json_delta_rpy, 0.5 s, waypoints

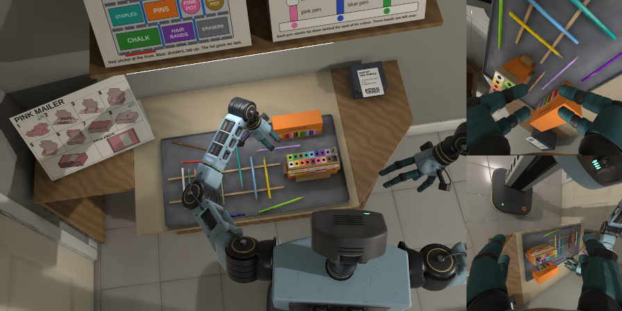R 320 -188 374, -23 55 -80, -12 80 59, 112, tips 19 -66 131, 19 66 131, -19 66 131, -19 -66 131. L 537 199 141, -6 -34 -94, 68 67 -29, 37, tips 19 25 110, 19 -28 112, -19 -27 112, -19 28 112. Base. Camera -169 115 1729, 38 12 -92, 6 -99 -10

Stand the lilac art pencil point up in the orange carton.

{"right": {"position": {"x": 0.2, "y": -0.1, "z": 0.0}, "thumb": {"thumb_x": 0.0, "thumb_y": 0.1, "thumb_z": 0.1}, "index": {"index_x": 0.0, "index_y": -0.2, "index_z": 0.1}, "middle": {"middle_x": 0.0, "middle_y": -0.2, "middle_z": 0.1}, "ring": {"ring_x": 0.0, "ring_y": 0.2, "ring_z": 0.1}}, "left": {"position": {"x": 31.3, "y": 28.6, "z": -111.6}, "rotation": {"roll": 17.9, "pitch": -4.1, "yaw": -33.8}, "grip": 0.09, "thumb": {"thumb_x": 0.0, "thumb_y": -13.6, "thumb_z": -1.0}, "index": {"index_x": 0.0, "index_y": 13.7, "index_z": -2.7}, "middle": {"middle_x": 0.0, "middle_y": 12.7, "middle_z": -2.5}, "ring": {"ring_x": 0.0, "ring_y": -12.8, "ring_z": -3.5}}}
